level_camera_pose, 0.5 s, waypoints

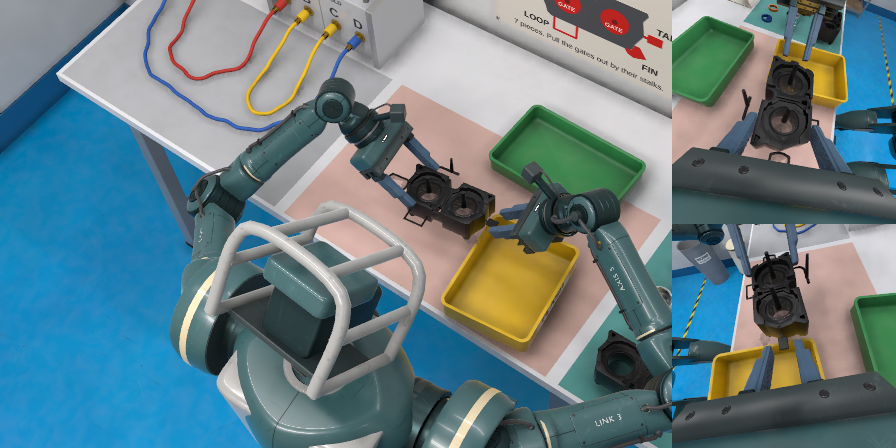R 79 1480 932, -62 68 38, 52 0 85, 30. L -56 1467 1019, 61 69 -38, -53 0 -85, 73. Base. Camera 1594, -12 83 54, 99 14 0
R520870483438568538552500585030 L486867505561569462447500415073 B500500500

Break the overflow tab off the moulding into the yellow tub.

R517873485438568538552500585030 L486867505561569461447500415064
